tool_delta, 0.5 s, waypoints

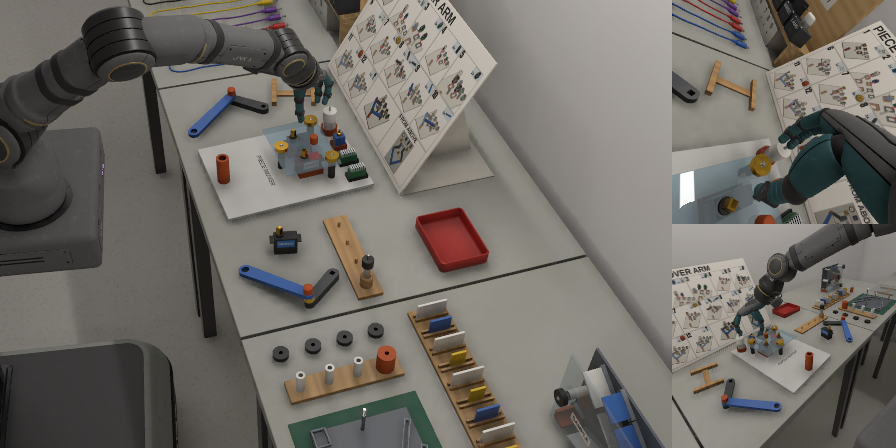R -8 1044 1350, 0 100 0, 51 0 86, 54, tips 13 7 104, 18 72 105, 4 75 105. Camera 1134, 3 71 71, 100 -4 0

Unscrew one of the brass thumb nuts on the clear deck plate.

R500500503500500550482t500510500i500489500m500490499
